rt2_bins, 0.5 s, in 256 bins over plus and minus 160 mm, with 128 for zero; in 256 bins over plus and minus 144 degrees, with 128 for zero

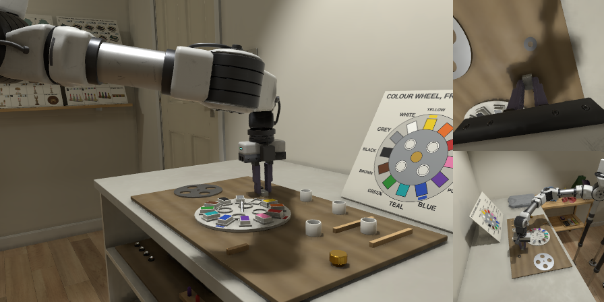R 792 122 31, 0 0 -100, 99 -16 0, 18. Base. Camera 285 -664 273, 45 88 -15, 89 -46 -3

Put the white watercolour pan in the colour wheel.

0 111 109 153 128 128 114 255 128 128 128
